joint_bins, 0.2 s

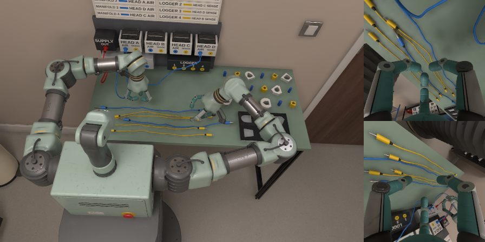R joints 84 77 -76 116 144 -92 -25, 391 -293 1002, 2 53 -85, -2 85 53, 59, tips 0 -37 147, 33 19 146, -32 19 147. L joints 94 8 -88 89 -123 113 41, 479 -39 976, 0 -1 -100, 100 -6 0, 17, tips 0 18 132, 14 -8 131, -14 -8 132. Torso joints 345. Base. Camera -302 -198 2035, 53 -3 -85, 2 -100 5

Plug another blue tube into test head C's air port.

128 128 128 128 128 128 128 105 128 128 128 128 128 128 128 128 128 117 125 122 117 123 118 126 27 128 128 128 130 127 130 126 127 129 128 128 128 128
